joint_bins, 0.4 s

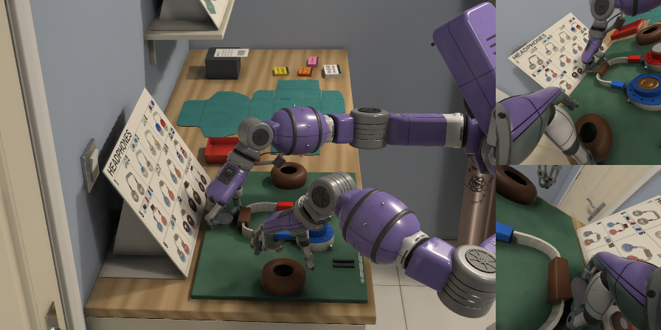R joints 121 5 -75 32 89 -62 -33, 735 -19 9, 12 -9 -99, 59 81 0, 26, tips 16 19 106, 16 76 107, 6 43 65, -10 41 59. L joints 133 58 -85 99 88 -66 16, 584 216 80, 3 -1 -100, -89 45 -3, 96, tips 15 12 123, 23 -104 125, 7 -106 125, -10 -41 66. Torso joints 356. Base. Camera 537 1467 988, 8 -87 -48, -100 -8 -3

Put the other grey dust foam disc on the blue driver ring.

133 126 130 125 128 123 127 29 128 128 128 128 128 128 128 129 128 128 128 128 128 128 128 128 128 128 128 255 128 128 128 128 128 128 128 128 128 128 128 128 128 128 128 128
